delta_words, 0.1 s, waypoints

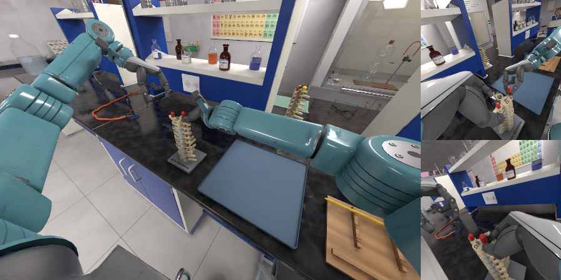R -92 273 454, -83 50 23, 30 5 95, 0, tips 16 38 124, 17 53 124, 6 45 63. L -187 200 486, 25 88 -40, -85 0 -52, 29, tips 15 -16 125, 15 -77 126, 7 -43 74. Base. Head 23 40. Camera 527, 0 64 77, 100 0 0

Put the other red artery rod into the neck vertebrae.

R right 1 down 3 cw 1t500506498i501492497m500500500 L right 0 cw 1 open 1t501500500i500500500m500500499 B500500500 E499501
